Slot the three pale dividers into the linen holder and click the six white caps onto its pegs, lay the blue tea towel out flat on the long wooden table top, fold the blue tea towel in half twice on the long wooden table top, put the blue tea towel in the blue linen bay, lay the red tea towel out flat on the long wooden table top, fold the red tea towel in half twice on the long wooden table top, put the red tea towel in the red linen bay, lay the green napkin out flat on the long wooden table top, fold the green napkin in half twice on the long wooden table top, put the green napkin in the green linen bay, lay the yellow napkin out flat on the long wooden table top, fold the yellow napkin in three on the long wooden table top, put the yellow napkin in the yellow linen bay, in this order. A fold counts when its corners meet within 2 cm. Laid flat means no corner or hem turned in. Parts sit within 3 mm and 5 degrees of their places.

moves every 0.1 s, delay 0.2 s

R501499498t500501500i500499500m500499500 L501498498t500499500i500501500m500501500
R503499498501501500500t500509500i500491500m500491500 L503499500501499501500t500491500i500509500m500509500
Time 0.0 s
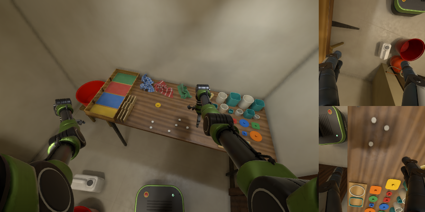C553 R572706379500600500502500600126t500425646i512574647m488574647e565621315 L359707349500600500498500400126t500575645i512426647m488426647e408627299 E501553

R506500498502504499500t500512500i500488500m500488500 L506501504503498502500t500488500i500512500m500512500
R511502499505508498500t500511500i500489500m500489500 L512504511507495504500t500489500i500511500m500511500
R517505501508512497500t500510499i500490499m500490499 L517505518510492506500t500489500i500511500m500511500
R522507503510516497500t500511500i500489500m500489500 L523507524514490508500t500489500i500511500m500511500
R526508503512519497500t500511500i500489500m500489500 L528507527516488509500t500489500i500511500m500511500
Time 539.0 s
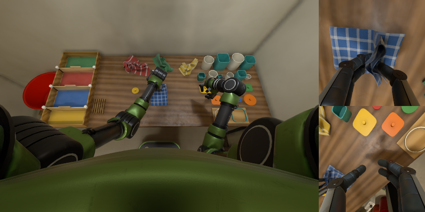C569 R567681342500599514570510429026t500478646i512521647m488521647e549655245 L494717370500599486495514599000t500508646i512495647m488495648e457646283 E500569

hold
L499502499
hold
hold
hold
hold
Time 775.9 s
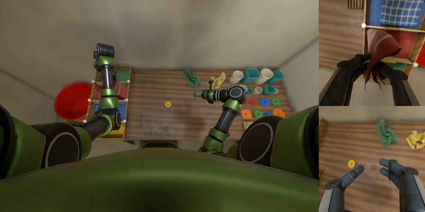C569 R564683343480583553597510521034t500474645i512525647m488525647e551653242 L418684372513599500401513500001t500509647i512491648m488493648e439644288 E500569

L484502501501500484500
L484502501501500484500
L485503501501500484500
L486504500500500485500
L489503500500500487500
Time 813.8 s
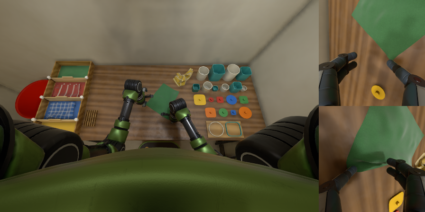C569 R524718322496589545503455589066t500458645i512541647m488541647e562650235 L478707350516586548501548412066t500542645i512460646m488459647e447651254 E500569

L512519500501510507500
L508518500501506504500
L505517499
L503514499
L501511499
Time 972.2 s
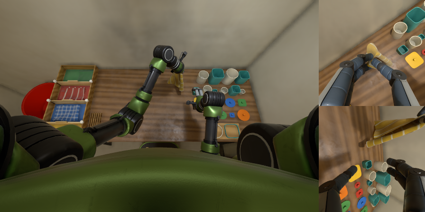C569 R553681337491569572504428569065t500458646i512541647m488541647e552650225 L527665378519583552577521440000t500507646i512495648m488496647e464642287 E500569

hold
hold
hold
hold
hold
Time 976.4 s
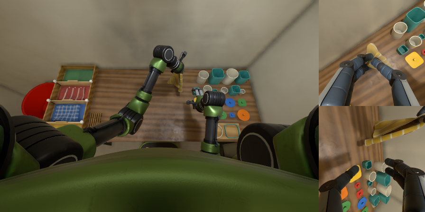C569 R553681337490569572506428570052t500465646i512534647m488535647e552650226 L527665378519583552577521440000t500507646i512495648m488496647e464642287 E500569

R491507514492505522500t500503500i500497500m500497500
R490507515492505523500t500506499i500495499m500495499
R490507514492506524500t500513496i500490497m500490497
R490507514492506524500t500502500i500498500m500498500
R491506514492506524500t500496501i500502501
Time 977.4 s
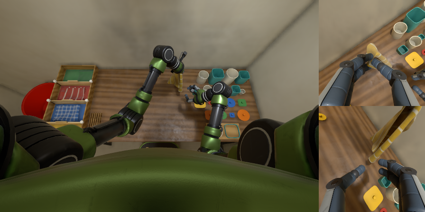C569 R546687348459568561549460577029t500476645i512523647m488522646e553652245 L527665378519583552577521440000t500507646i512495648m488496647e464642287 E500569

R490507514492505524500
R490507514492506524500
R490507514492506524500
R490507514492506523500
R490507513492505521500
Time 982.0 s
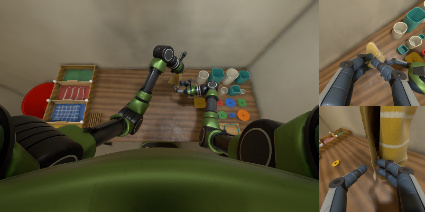C569 R530699367431546556568516571019t500482645i512517647m488518646e559650268 L527665378519583552577521440000t500507646i512495648m488496647e464642286 E500569

R500499501t500505500i500495500m500495500
R501499501t500505500i500495500m500495500
Rt500505500i500494500m500495500
R501499500t500505500i500494500m500495500
R500499500t500505500i500494500m500495500
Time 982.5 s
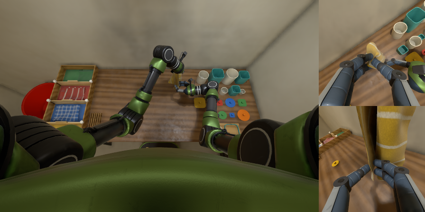C569 R530699367431546556568516571004t500489645i512510647m488511647e559650269 L527665378519583552577521440000t500507646i512495648m488496647e464642286 E500569

R500499500t500505500i500494500m500495500
Rt500506500i500494499m500495500
Rt500502499i500496498m500496499
Rt500507497i500493497m500495498
Rt500509496i500491496m500493497
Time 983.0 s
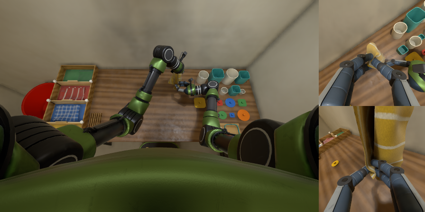C569 R531699368431546556568516571000t500493647i512506648m488506648e560650270 L527665378519583552577521440000t500507646i512495648m488496647e464642286 E500569

hold
hold
hold
hold
hold
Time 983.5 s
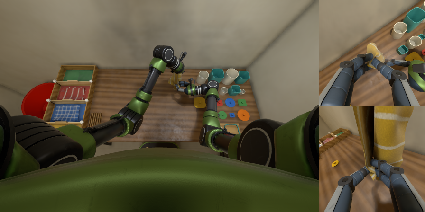C569 R531699368431546556568516571000t500494647i512505648m488505647e560650270 L527665378519583552577521440000t500507646i512495648m488496647e464642286 E500569

hold
hold
hold
hold
hold
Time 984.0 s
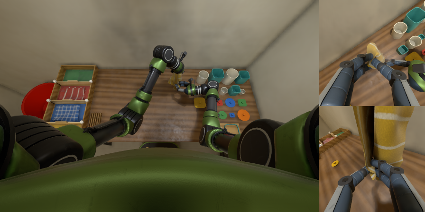C569 R531699368431546556568516571000t500494647i512505648m488505647e560650270 L527665378519583552577521440000t500507646i512495648m488496647e464642286 E500569

hold
hold
hold
hold
hold
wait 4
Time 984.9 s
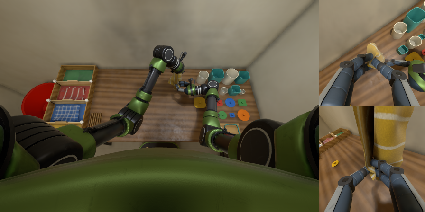C569 R531699368431546556568516571000t500494647i512505648m488505647e560650270 L527665378519583552577521440000t500507646i512495648m488496647e464642286 E500569

hold
hold
hold
hold
hold
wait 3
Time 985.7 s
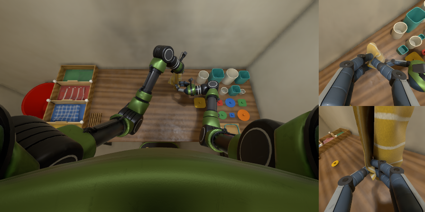C569 R531699368431546556568516571000t500494647i512505648m488505647e560650270 L527665378519583552577521440000t500507646i512495648m488496647e464642286 E500569

hold
hold
hold
hold
hold
hold
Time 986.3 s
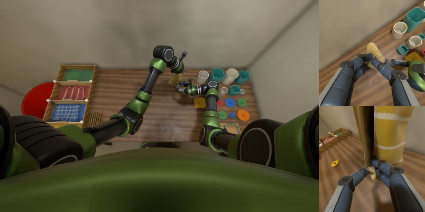C569 R531699368431546556568516571000t500494647i512505648m488505647e560650270 L527665378519583552577521440000t500507646i512495648m488496647e464642286 E500569

hold
hold
hold
hold
hold
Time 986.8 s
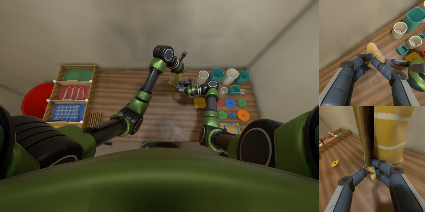C569 R531699368431546556568516571000t500494647i512505648m488505647e560650270 L527665378519583552577521440000t500507646i512495648m488496647e464642286 E500569

hold
hold
hold
hold
hold
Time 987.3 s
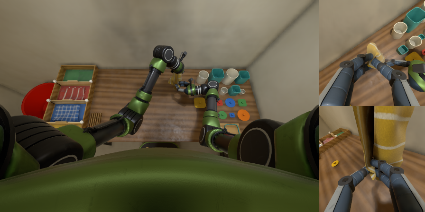C569 R531699368431546556568516571000t500494647i512505648m488505647e560650270 L527665378519583552577521440000t500507646i512495648m488496647e464642286 E500569

hold
hold
hold
hold
hold
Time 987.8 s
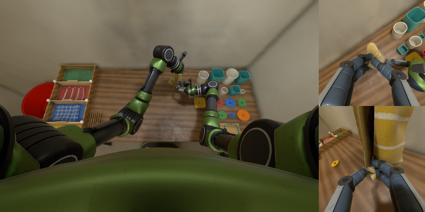C569 R531699368431546556568516571000t500494647i512505648m488504647e560650270 L527665378519583552577521440000t500507646i512495648m488496647e464642286 E500569

hold
hold
hold
hold
hold
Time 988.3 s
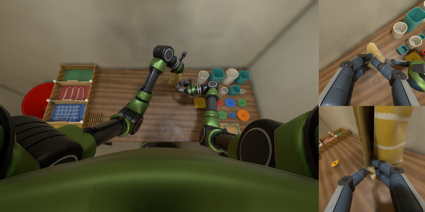C569 R531699368431546556568516571000t500494647i512505648m488504647e560650270 L527665378519583552577521440000t500507646i512495648m488496647e464642286 E500569

hold
hold
hold
hold
hold
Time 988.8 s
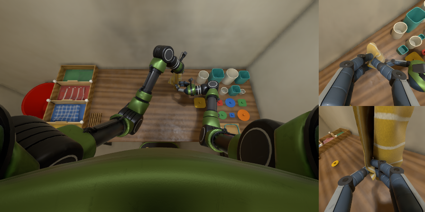C569 R531699368431546556568516571000t500494647i512505648m488504647e560650270 L527665378519583552577521440000t500507646i512495648m488496647e464642286 E500569

hold
hold
hold
hold
hold
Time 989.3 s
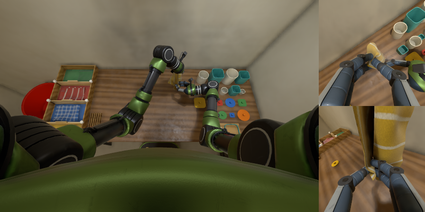C569 R531699368431546556568516571000t500494647i512505648m488504647e560650270 L527665378519583552577521440000t500507646i512495648m488496647e464642286 E500569

hold
hold
hold
hold
hold
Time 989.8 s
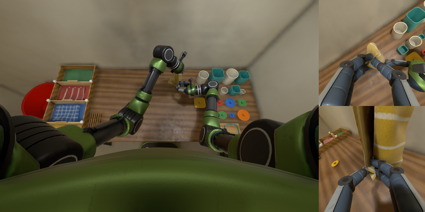C569 R531699368431546556568516571000t500494647i512505648m488504647e560650270 L527665378519583552577521440000t500507646i512495648m488496647e464642286 E500569

hold
hold
hold
hold
R500499499501500499500 L497499498
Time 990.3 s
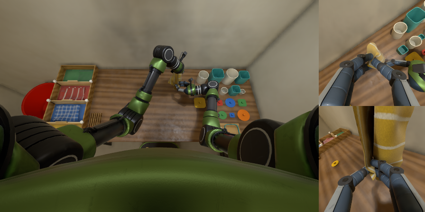C569 R531699368431546556568516571000t500494647i512505648m488504647e560650270 L527665378519583552577521440000t500507646i512495648m488496647e464642286 E500569

R501498499503499496500t500511495i500489496m500492497 L495499498500498499500
R502497499505497493500t500514493i500488494m500490495 L490500498499497498500
R503495499507495489500 L486501498499495498500
R504494500508494487500 L482501498499495498500
R505493500509494485500i500488495 L480501498499494497500
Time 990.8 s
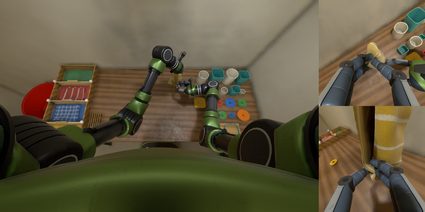C569 R531699368432547556568511573000t500494646i512504648m488504647e559650269 L525665377518583552578520441000t500507646i512495648m488496647e463642286 E500569

R505491500510493484500 L479501498498493497500
R504490500511493483500 L479501497498493497500
R503488501511493483500 L478501497498493497500
R502487502510493483500 L477502498498493497500
R502485502510493483500 L477503497498493497500
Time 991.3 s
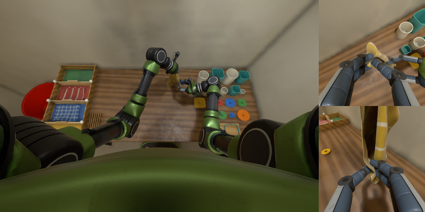C569 R534696368437553557561488578000t500495646i512504648m488504647e559650268 L518666377517584552584515447000t500507646i512495648m488496647e460644283 E500569

R501484502510493483500 L478503498498493497500
R500483502511493483500 L479503498498493497500
R499482502511493483500 L479503497498493497500
R497481502510493484500 L478503497499493497500
R496480503510493484500 L478503497499493497500
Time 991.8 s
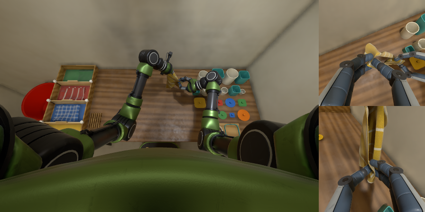C569 R535691369444558559548465580000t500495646i512503648m488504647e557651266 L510667376516585551589510455000t500507646i512495648m488496647e456646280 E500569

R494478503510493484500 L478502497498493497500
R493478504511493483500 L478502497498493498500
R491477504511493483500 L478502497498493498500
R490476505511493483500 L478502497498493498500
R488476505510493483500 L478501497498493497500
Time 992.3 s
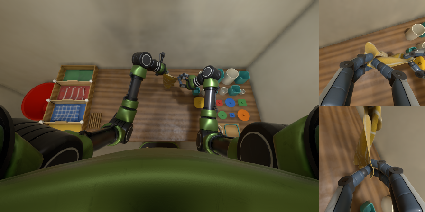C569 R533683371452561563531445578000t500495646i512503648m488504647e556651265 L502668376514585550593506463000t500507646i512495648m488496647e453648276 E500569

R486475505510493484500 L479501498498493497500
R485476505510493484500 L479501498498493497500
R485477505510494486500 L481502498499494497500
R487481503508495488500 L484501498499495498500
R490486502506497491500 L488501498
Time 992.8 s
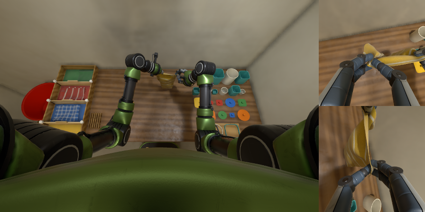C569 R528674373459562567510430571000t500495646i512503648m488504647e554651265 L494669375513586549596501472000t500507646i512495648m488496647e450649273 E500569

R494491500
R498495500502499497500 L496500499500499500500
hold
R501499499
hold
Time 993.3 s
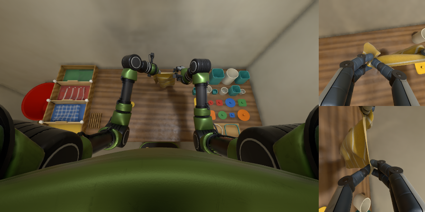C569 R525670374463562570500425566000t500495646i512503648m488504647e553651266 L490670375513586549597500475000t500507646i512495648m488496647e449649272 E500569

hold
hold
hold
hold
hold
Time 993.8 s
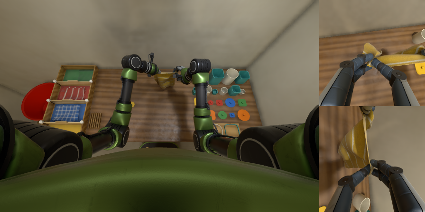C569 R525670374463561570500425566000t500495646i512503648m488504647e553651266 L490670375513586549597500476000t500507646i512495648m488496647e449649272 E500569

hold
hold
hold
hold
hold
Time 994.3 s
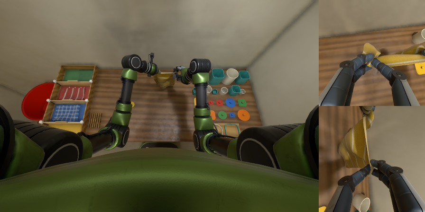C569 R525670374463561570500425566000t500495646i512503648m488504647e553651266 L490670375513586549597500476000t500507646i512495648m488496647e449649272 E500569

hold
hold
hold
hold
hold
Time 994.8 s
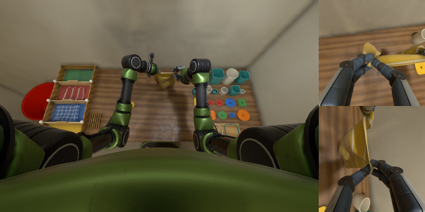C569 R525670374463561570500425566000t500495646i512503648m488504647e553651266 L490670375513586549597500476000t500507646i512495648m488496647e449649272 E500569

hold
hold
hold
hold
hold
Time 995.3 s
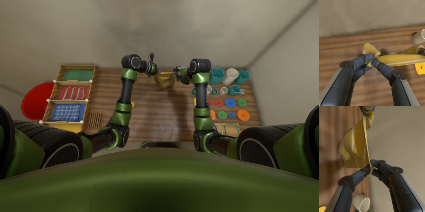C569 R525670374463561570500425566000t500495646i512503648m488504647e553651266 L490670375513586549597500476000t500507646i512495648m488496647e449649272 E500569

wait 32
R496502499 L496503499
R491506499 L491507499500499500500
R483512499 L484514498500498500500
R477518499 L478519498
R474524495 L474525494500497500500
R476529489499500500500 L475529490
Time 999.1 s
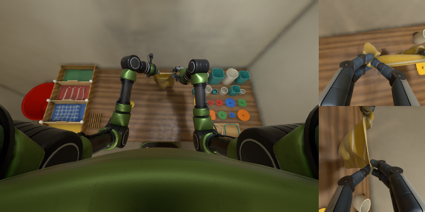C569 R523671375463562570500425566000t500495646i512503648m488504647e552651266 L488671375512586549597500476000t500507646i512495648m488496647e448650271 E500569

R482532482 L480533483
R488534476498500500500 L486534478
R493536472498500501500 L491534473
R496536470498500501500 L494534470
R498536468497500501500 L497534468
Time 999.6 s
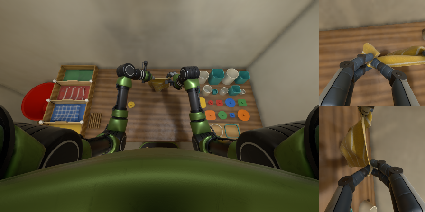C569 R515682371463562569500426567000t500495646i512504648m488504647e552652261 L480683371511586549598499479000t500507646i512495648m488496647e446651263 E500569

R500535467497500500500 L499533467
R501533465497500500500 L501532465499500501500
R503531464496500500500 L503531464498500501500
R506530463496500500500 L506529464
R507530463495500500500 L507528463498500500500
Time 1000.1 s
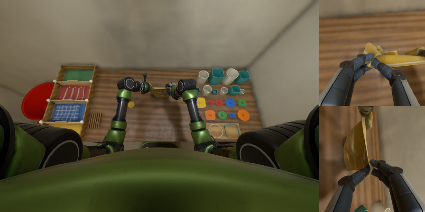C569 R514696360463564567500428569000t500495646i512504648m488504647e554652251 L479696360511586549598500479000t500507646i512495648m488496647e444652250 E500569

R509529462495500500500 L508528463498500500500
R509528462495500500500 L508528463498500500500
R509528462496500500500 L508529462497500501500
R508527462496500500500 L508529462
R508526461495500500500 L508527461498499502500
